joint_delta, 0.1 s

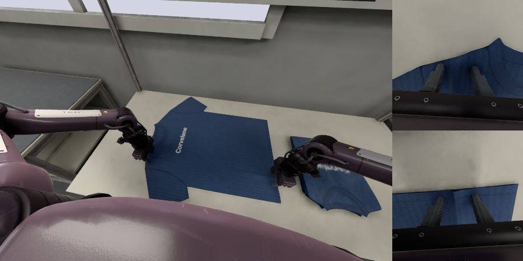R joints 91 67 -122 113 -60 -12 42, 372 -310 14, 0 0 -100, -100 -1 0, 49. L joints 92 67 -124 114 -59 -12 43, 368 310 14, 1 0 -100, 100 0 1, 47. Torso joints 750. Base. Head 11 54. Camera 125 14 651, 58 11 -81, 19 -98 0

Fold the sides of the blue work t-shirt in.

R496498498497504499499501 L497499500497503500503503 B500500500
